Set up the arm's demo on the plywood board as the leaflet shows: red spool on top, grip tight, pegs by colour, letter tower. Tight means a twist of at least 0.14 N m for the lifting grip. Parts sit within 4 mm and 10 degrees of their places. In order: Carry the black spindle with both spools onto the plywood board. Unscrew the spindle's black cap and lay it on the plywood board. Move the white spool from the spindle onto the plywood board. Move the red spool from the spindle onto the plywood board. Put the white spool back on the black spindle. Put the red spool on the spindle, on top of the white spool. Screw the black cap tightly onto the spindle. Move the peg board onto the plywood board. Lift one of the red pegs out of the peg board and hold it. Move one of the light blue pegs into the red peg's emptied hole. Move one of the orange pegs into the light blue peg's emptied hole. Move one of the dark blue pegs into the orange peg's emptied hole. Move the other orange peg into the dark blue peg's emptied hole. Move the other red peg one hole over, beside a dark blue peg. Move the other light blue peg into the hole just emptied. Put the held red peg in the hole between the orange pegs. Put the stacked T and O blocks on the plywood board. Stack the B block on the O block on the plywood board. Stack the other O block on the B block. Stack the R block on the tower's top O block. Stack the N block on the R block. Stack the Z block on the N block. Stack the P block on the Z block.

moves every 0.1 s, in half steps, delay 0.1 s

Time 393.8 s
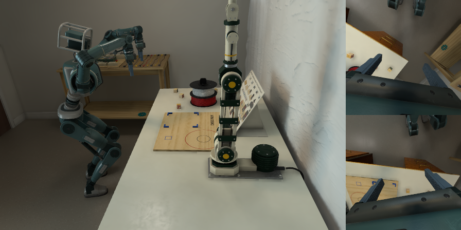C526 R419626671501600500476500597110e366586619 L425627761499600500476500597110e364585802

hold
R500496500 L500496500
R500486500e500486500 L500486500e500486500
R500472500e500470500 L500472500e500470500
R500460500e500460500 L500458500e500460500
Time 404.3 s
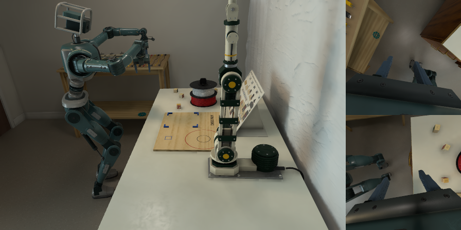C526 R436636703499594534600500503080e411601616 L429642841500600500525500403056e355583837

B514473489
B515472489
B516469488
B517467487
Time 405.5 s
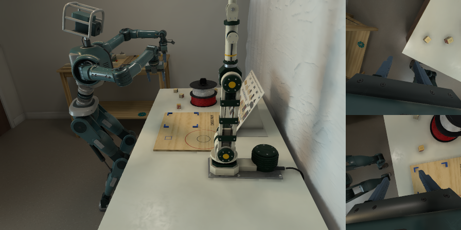C526 R464636649503594534600500491080e428601564 L474642787500600500513500401056e401583790

B520460484
B521461484
B520462485
B520462485
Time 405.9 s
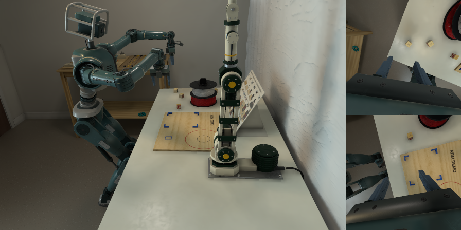C526 R474636624505594534599500485080e433601543 L491642761500600500507500400056e417583771

B519462485
B519462485
B519463485
B518465486
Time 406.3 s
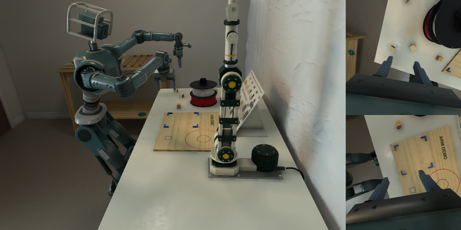C526 R481636604506594534598500481080e437601524 L503642741500600500503500400056e431583752

B517467487
B517469487
B516470488
B515471489
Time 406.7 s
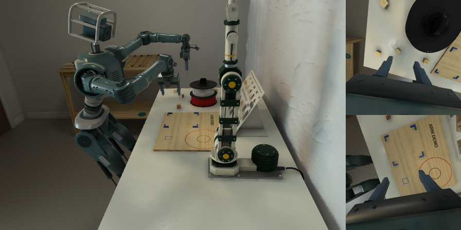C526 R487636585508594533597500477080e439601507 L515642721500600500499500400056e443583735

B514473489
B513476490
B511479491
B510480492
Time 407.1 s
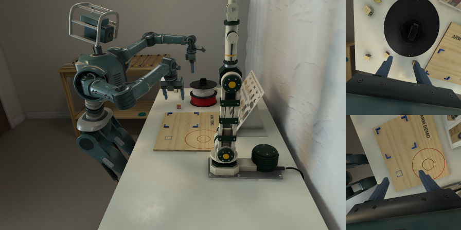C526 R491636568509594533597500474080e441601494 L524642703500600500496500400056e451583722

B509482493
B508485494
B507488495
B505490496
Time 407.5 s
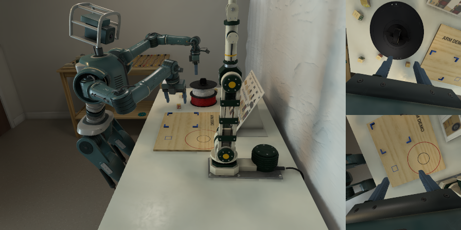C526 R493636560509594533596500472080e441601485 L528642693500600500494500400056e457583713

B504493497
B502496498
hold
hold
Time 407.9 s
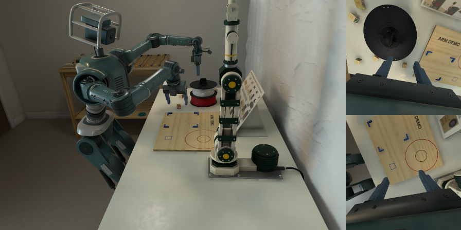C526 R494636556510594533596500471080e442601483 L530642690500600500493500400056e458583710

hold
hold
L513504513
L525508529
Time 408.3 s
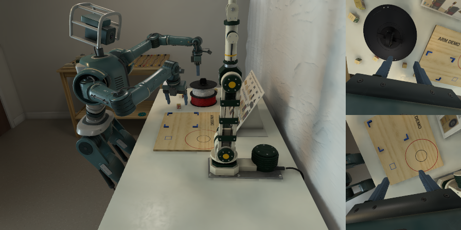C526 R494636556510594533596500471080e442601483 L530642690500600500493500400056e459583710

L536514543
L544514549
L538512541
L527508529500498498500
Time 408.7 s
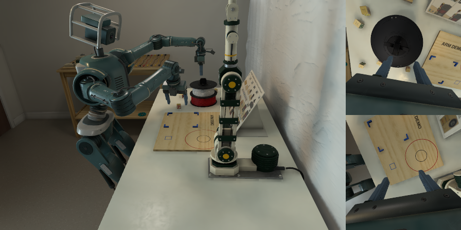C526 R494636556510594533596500471080e442601483 L539645700499600500493500400056e465587705

L514504515
hold
hold
L499518506502498500494
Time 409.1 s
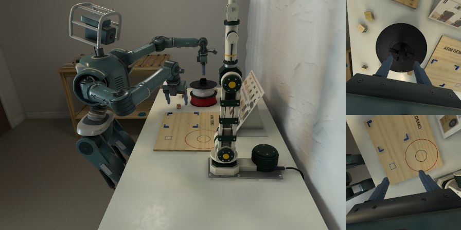C526 R494636556510594533596500471080e442601483 L541646702500600500494500400056e466588703

L496538511502496500500
L496548509500496500500
L499546504500496500500
L500542502
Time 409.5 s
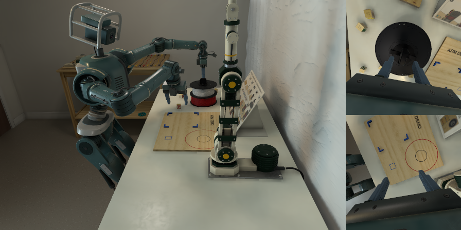C526 R494636556510594533596500471080e442601483 L540654704500600500497500400050e466591705

L500538500
L500522500
hold
hold
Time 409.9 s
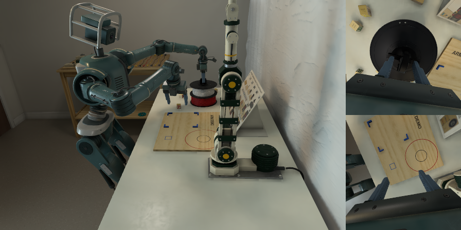C526 R494636556510594533596500471080e442601483 L540660704500600501497501400050e466594705

L500500500500500500460
L500500500500500500460
L500500500500500500460
L500500500500500500463
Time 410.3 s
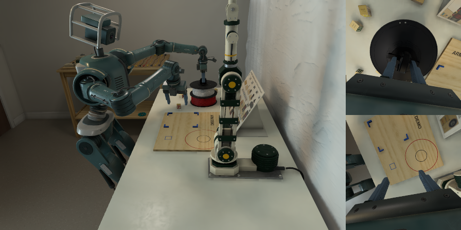C526 R494636556510594533596500471080e442601483 L540660704500600501497501400028e466594705

hold
hold
L500498500
L500482500
